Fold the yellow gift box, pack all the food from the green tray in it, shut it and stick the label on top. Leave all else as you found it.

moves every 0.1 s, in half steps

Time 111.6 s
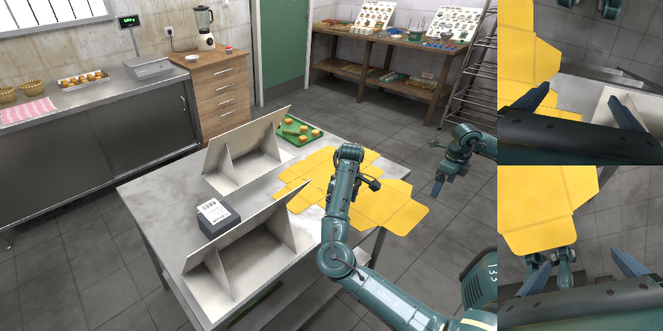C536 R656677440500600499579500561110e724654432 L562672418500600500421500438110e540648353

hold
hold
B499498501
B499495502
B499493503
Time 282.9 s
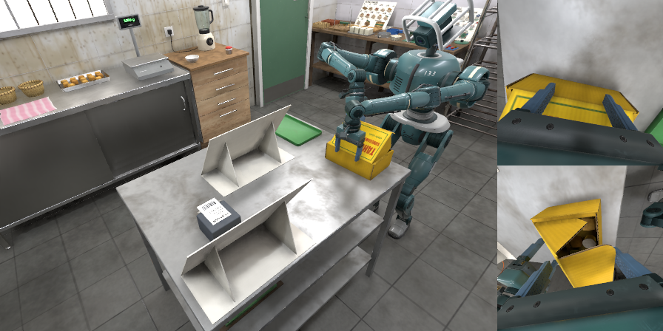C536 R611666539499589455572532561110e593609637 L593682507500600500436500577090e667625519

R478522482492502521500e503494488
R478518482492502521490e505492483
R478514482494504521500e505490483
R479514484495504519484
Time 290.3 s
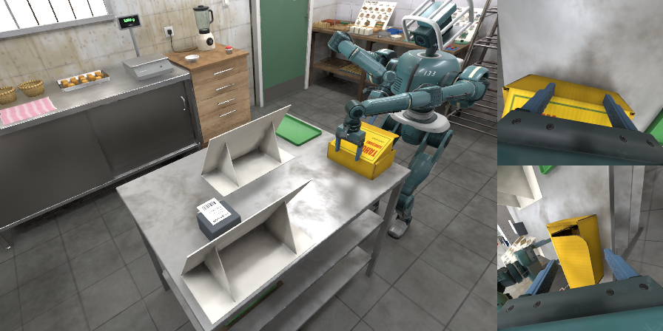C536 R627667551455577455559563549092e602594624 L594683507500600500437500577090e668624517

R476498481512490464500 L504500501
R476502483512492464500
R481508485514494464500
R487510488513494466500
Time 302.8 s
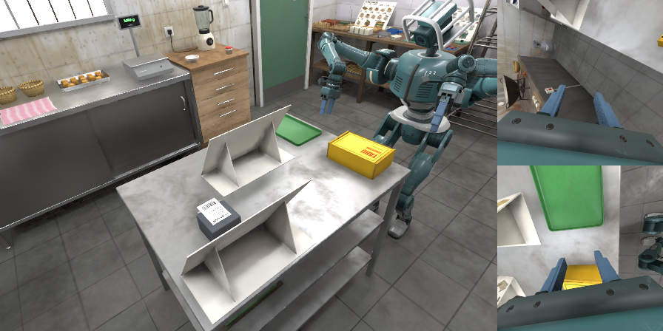C536 R582665574481597482572526564052e597602658 L640622454455570445544571555054e738593486

R485498510
hold
hold
hold
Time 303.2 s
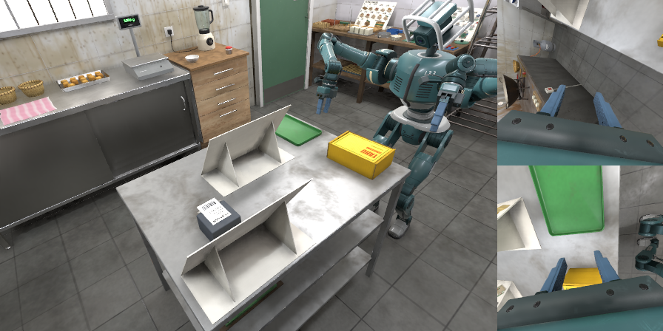C536 R580665575483597484573524564052e597603659 L640622454456571445544571555054e738593486

B500499500
B499498501
B499496502
B498494504
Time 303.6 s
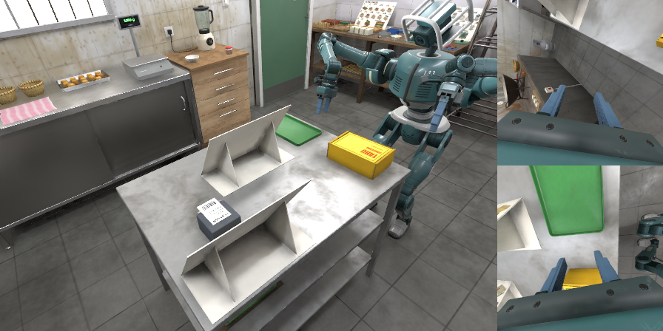C536 R579665575482597484572524565052e596603659 L640622455456571445544571556054e738593487

B498492504
B498490505
B497489506
B497487507
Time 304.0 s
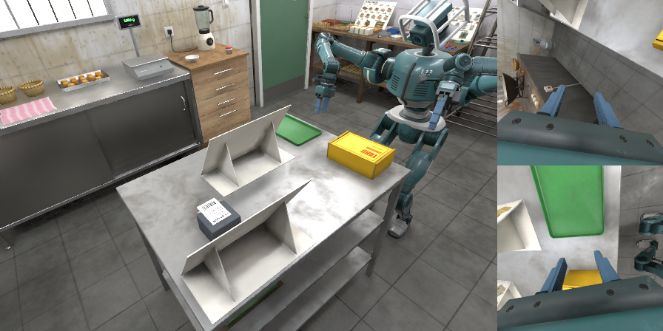C536 R578665577483597484571524566052e594603661 L641622458457571444543571556054e738593491

B496486507
B496484508
B495482510
B495480511
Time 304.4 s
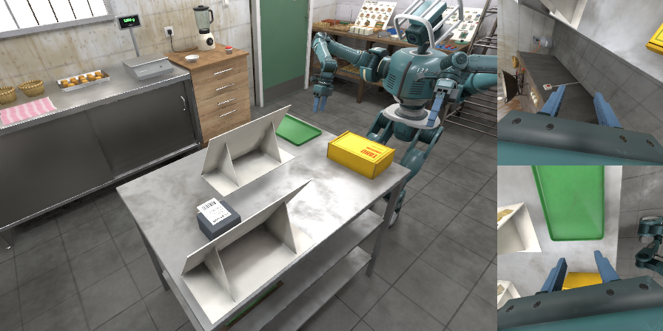C536 R576665581483597483569524568052e590603665 L642622463458571443541571558054e738593498

R500500500 B495479511
B495478511
B494476512
B493475514
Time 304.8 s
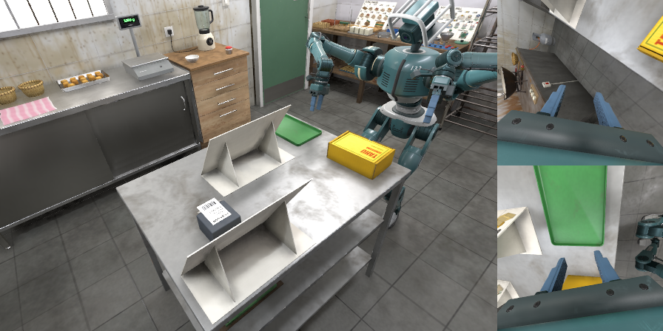C536 R573665585484597483567524570052e584603669 L642622470460571441539571559054e738593508

B493473515
B493472515
B493471515
B493469516
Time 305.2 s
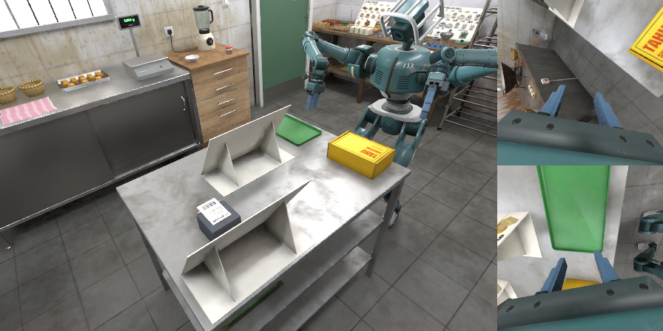C536 R569665590485597482564524573052e576603675 L643622478463571440536571561054e737593520

B492468517
B492467517
B491466517
B491465518
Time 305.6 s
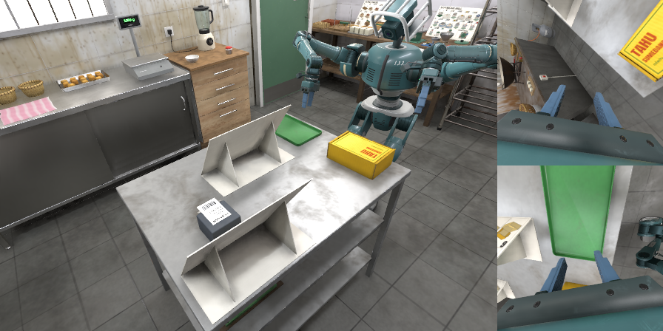C536 R563665596486597481560524576052e566603681 L644622489466571438533571562054e736593535

B491464519
B491463520
B491463520
B491462520
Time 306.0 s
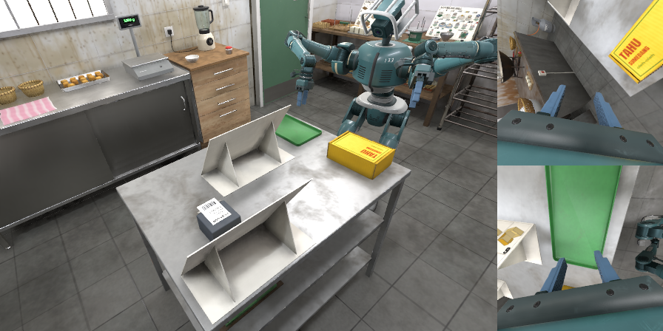C536 R557665603487597480555524580052e555603687 L644622500470571436529571564054e733593552

B491461520
B490460521
B490460521
B490459522
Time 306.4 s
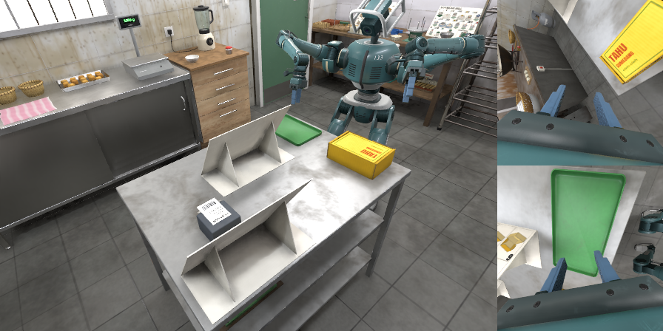C536 R550665609488597479550524583052e543603693 L644622512474571434525571566054e729593569

B490459522
B490459522
B490458522
B490458522
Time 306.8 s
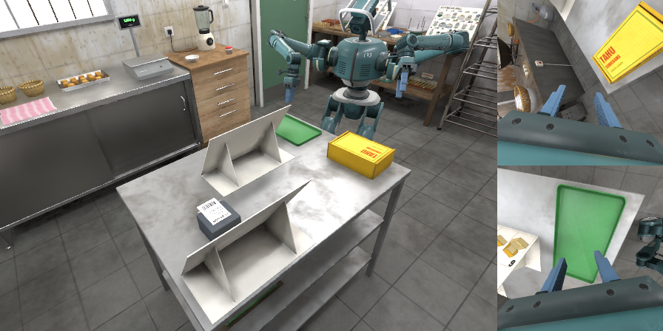C536 R543665615489597479545524586052e530603699 L642622524479571433521571568054e723593587

B490458522
B490458522
B490458522
B490459522
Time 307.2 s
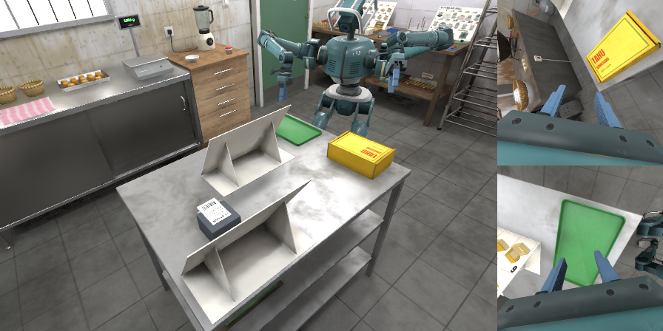C536 R535665621491597478539524589052e516603703 L640622537483571431516571569054e717593604

B490459522
B490459521
B490459521
B490460521
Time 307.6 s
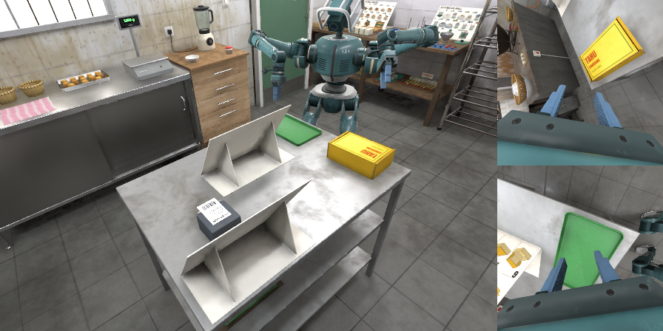C536 R526665626492597477533524591052e503603707 L637622549488571430512571570054e709593621

B490460521
B490461521
B490461520
B491462520
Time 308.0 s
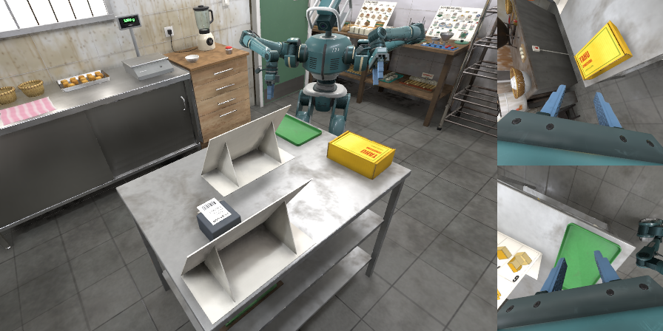C536 R518665630494597477527524593052e490603710 L633622560492571430508571570054e701593637

B491463520
B491464519
B491465518
B492466518
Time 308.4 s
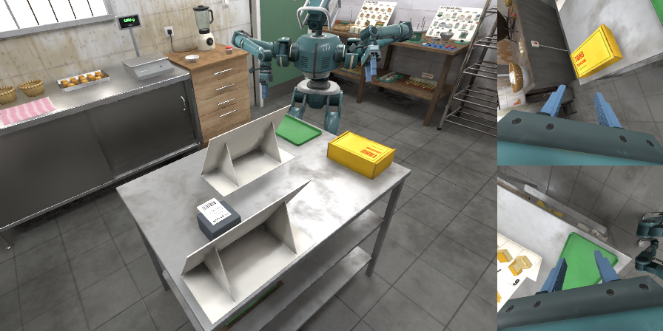C536 R510665634495597477522524595052e477603712 L629622570496571429504571571054e692593651

B492467518
B492468517
B492469516
B493470515
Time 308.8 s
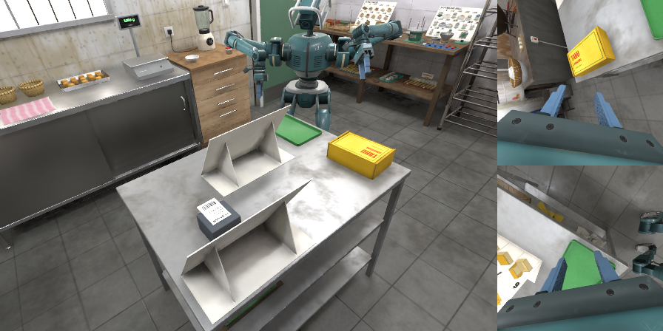C536 R503665636496597476517524596052e466603712 L625621579499571429500571571054e684593663

B493471515
B493472515
B493474514
B494476513
